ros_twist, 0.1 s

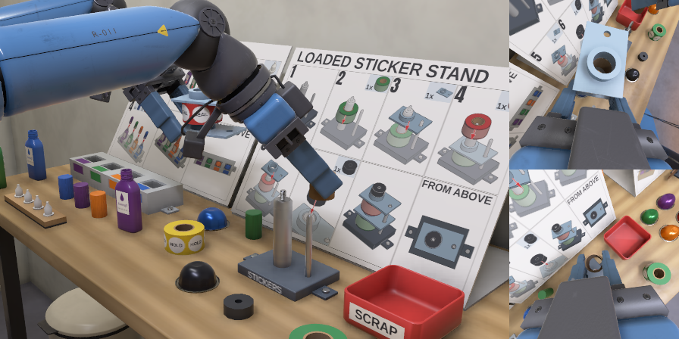R 632 -85 144, 64 -12 -75, -19 -98 0, 28. L 528 161 162, 45 -49 -74, -74 -67 0, 57. Camera 332 -673 357, 33 90 -29, 94 -34 0

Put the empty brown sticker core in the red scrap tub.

right_twist: {linear: {x: 0.097, y: -0.175, z: -0.118}, angular: {x: -0.01, y: 0.01, z: 0.41}}
right_gripper: {position: 0.023}
left_twist: {linear: {x: 0.000, y: 0.000, z: 0.000}, angular: {x: 0.00, y: 0.00, z: 0.00}}
left_gripper: {position: 0.049}
